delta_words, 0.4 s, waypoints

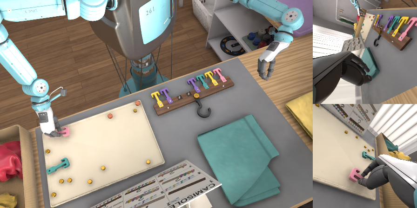R -456 843 348, 0 100 0, 10 0 -100, 0, tips 15 37 124, 17 55 125, 7 45 62. L 422 734 539, 18 86 -47, 86 10 51, 10, tips 15 -34 124, 21 -59 125, 4 -59 125. Base. Camera 880, -4 87 49, 100 5 0

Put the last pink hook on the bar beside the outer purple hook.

R right 51 up 31 away 22 ccw 27t503523491i503478490m500500500 L right 0 open 1t500500500i500500500m500500500
